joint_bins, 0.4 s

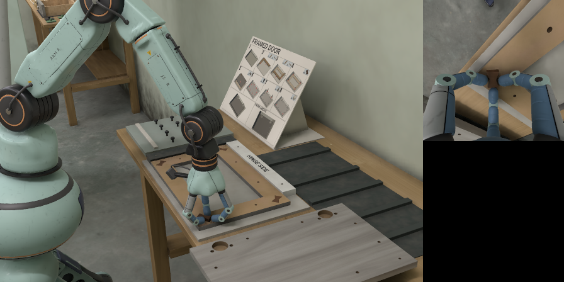R joints 45 33 108 12 33 -69, 313 -339 3, 0 1 -100, 97 25 0, 21, tips 0 -20 132, 16 9 132, -15 8 132. Torso joints 255. Base. Camera -71 -1340 699, 34 84 -41, 92 -40 -5

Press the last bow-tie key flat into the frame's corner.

128 128 128 128 128 128 18 128 133 128 125 126 128 131 126 128 128 128 128 128
